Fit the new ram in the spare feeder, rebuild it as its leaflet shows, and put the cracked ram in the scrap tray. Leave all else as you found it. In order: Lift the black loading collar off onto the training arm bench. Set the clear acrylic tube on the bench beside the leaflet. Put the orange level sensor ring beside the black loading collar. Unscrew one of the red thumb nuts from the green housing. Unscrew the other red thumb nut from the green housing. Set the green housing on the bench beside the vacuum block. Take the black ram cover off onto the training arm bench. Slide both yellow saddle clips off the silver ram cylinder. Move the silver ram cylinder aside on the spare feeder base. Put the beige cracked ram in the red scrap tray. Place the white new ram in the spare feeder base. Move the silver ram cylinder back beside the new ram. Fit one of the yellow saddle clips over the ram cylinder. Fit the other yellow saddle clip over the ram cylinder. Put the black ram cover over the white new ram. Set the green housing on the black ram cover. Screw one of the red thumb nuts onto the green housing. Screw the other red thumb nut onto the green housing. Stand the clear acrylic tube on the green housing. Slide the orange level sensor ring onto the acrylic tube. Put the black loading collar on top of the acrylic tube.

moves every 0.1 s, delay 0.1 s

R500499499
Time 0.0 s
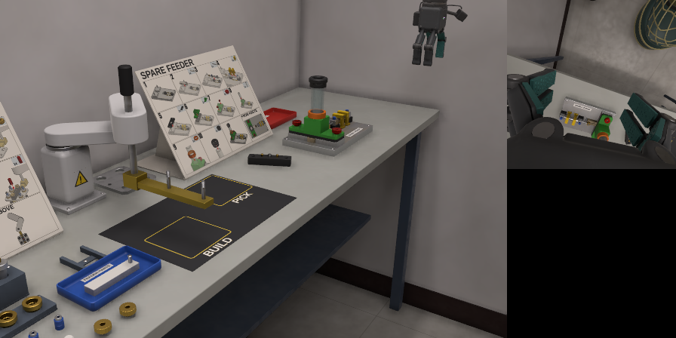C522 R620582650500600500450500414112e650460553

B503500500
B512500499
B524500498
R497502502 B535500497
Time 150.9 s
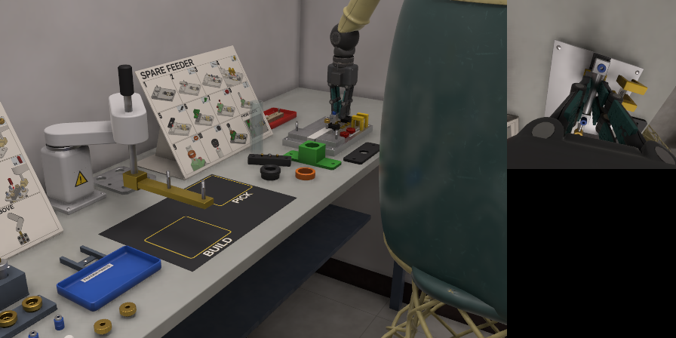C522 R567630688500600500583500445015e610474633

hold
hold
R500502499
R501505499
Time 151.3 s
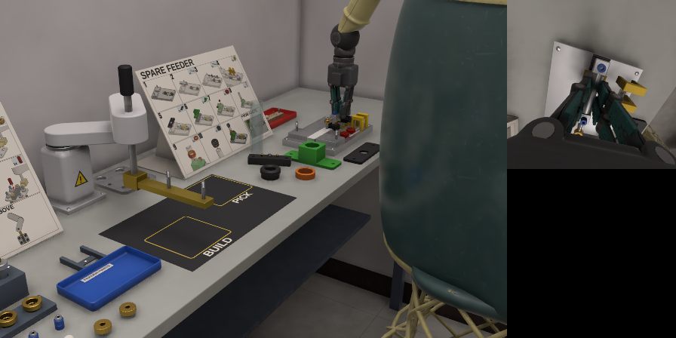C522 R567630688500600500583500445015e610474633

R501507499
R500506500
R500505499
hold
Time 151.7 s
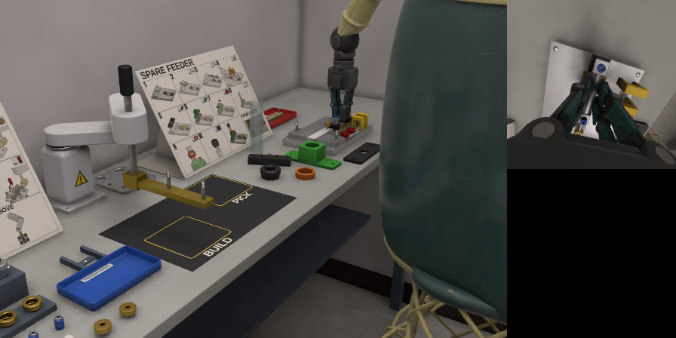C522 R568632688501600501583500445015e608475634

hold
R499502499
R499501499499501501500
hold
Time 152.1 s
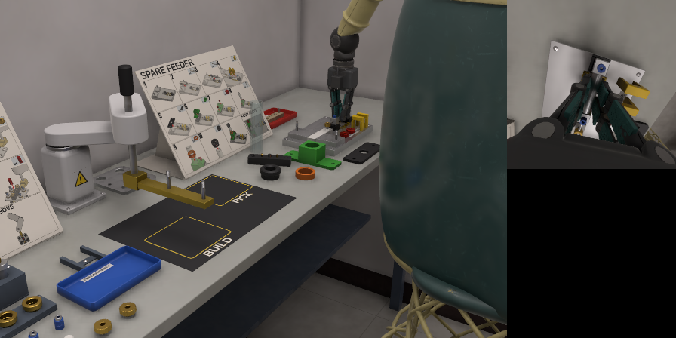C522 R568632688501600501583500445015e608475634

R501501499
hold
R500499500
hold
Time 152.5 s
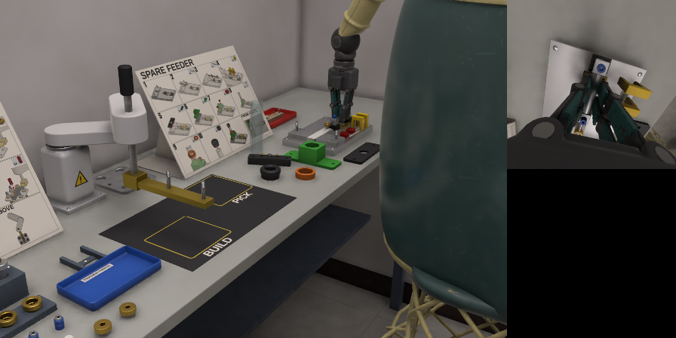C522 R568633688499600500583500444015e610476634

R499499500
R498499499
R498499498
R499500499
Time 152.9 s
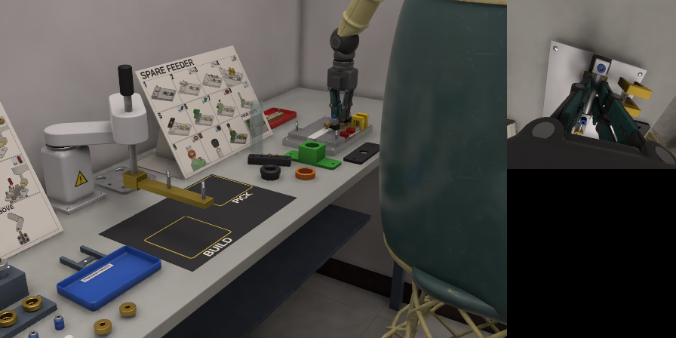C522 R567633688500600500583500444015e609476634

R500501499
hold
R500500499
hold
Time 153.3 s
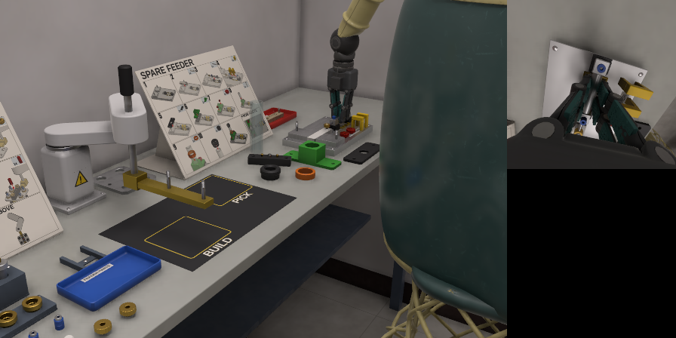C522 R567633688500600500583500444015e609476634

hold
R500501499
R500502499
R500502499500499500500
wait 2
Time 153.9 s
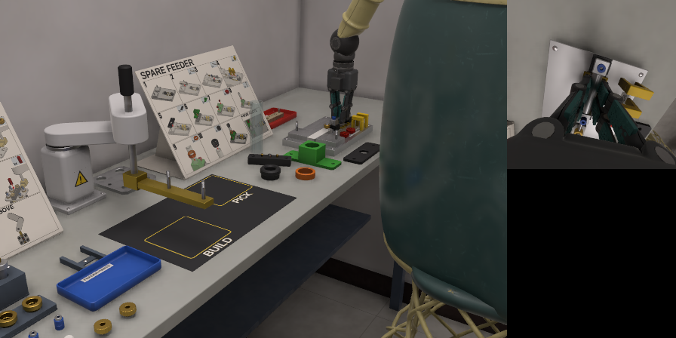C522 R567633688501600501583500444015e608476634

R500502499499500500517
hold
hold
hold
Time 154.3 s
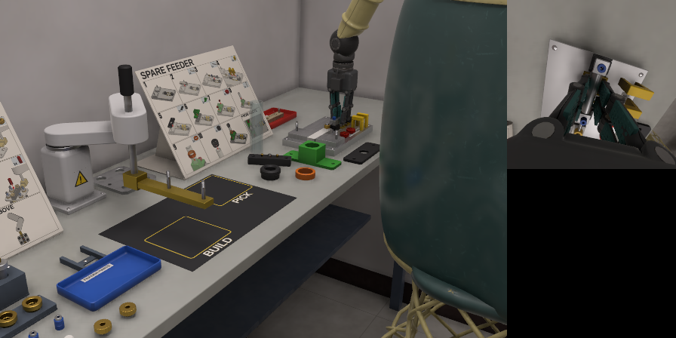C522 R567634688501600501583500445029e608476634

R500492499
R500481499
R501468498
R501456496
